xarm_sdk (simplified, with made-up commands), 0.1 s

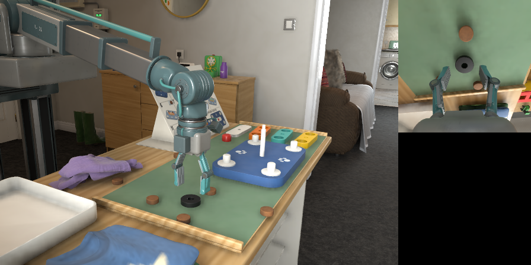R 781 -183 55, 0 1 -100, 98 -17 0, 63. Camera 1121 -847 389, -42 87 -27, 90 44 1
arm.set_servo_cartesian([780.5, -183.5, 55.1, -179.8, -0.4, 80.0])
arm.set_gripper_position(554)

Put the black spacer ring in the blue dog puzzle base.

arm.set_servo_cartesian([780.7, -184.2, 51.7, -179.8, -0.3, 80.0])
